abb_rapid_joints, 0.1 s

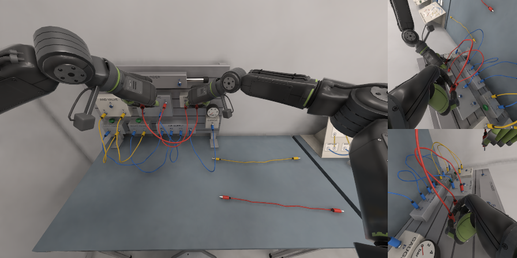R joints 107 27 -103 82 107 -34 -54, 620 -10 1144, 64 6 -76, -5 100 3, 3, tips 20 33 107, 19 56 107, 7 45 62, -11 43 56, -22 42 51. L joints 114 53 -82 118 84 -70 -27, 479 165 1229, 66 30 -69, -21 95 21, 4, tips 18 -32 106, 18 -56 109, 6 -45 64, -11 -43 57, -22 -42 52. Torso joints 464. Base. Head 0 40. Camera 103 0 1443, 77 0 -64, 0 -100 0
T_ROB_R: MoveAbsJ [107.5,27.0,-103.0,81.6,107.2,-33.8,-54.3], vmax, fine, tool0;
T_ROB_R: g_MoveTo 3.2;
T_ROB_R: Set_thumb [19.6,32.7,107.0];
T_ROB_R: Set_index [19.1,56.5,107.1];
T_ROB_R: Set_middle [6.8,45.3,62.4];
T_ROB_R: Set_ring [-10.5,42.6,56.1];
T_ROB_R: Set_little [-21.8,41.7,51.1];
T_ROB_L: MoveAbsJ [113.5,53.4,-82.2,118.4,84.1,-70.4,-26.6], vmax, fine, tool0;
T_ROB_L: g_MoveTo 3.6;
T_ROB_L: Set_thumb [18.2,-31.7,106.4];
T_ROB_L: Set_index [18.5,-55.9,108.6];
T_ROB_L: Set_middle [6.3,-44.7,63.9];
T_ROB_L: Set_ring [-10.6,-43.1,56.7];
T_ROB_L: Set_little [-22.1,-41.9,51.6];
Set_torso [463.9];
Set_base [0.0,0.0,0.0];
Set_head [0.0,40.1];

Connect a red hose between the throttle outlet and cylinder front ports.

T_ROB_R: MoveAbsJ [107.0,26.6,-102.6,80.1,107.5,-34.0,-55.4], vmax, fine, tool0;
T_ROB_R: g_MoveTo 0.0;
T_ROB_R: Set_thumb [18.7,52.0,95.8];
T_ROB_R: Set_index [22.3,39.4,95.6];
T_ROB_R: Set_middle [6.8,45.5,63.0];
T_ROB_R: Set_ring [-10.7,42.8,55.7];
T_ROB_R: Set_little [-21.4,41.7,51.2];
T_ROB_L: MoveAbsJ [113.4,53.4,-82.2,118.1,84.1,-70.3,-26.8], vmax, fine, tool0;
T_ROB_L: g_MoveTo 0.5;
T_ROB_L: Set_thumb [17.7,-34.0,104.1];
T_ROB_L: Set_index [20.0,-50.7,105.8];
T_ROB_L: Set_ring [-10.8,-43.2,56.4];
T_ROB_L: Set_little [-21.7,-41.9,51.7];
Set_base [0.1,0.1,0.0];
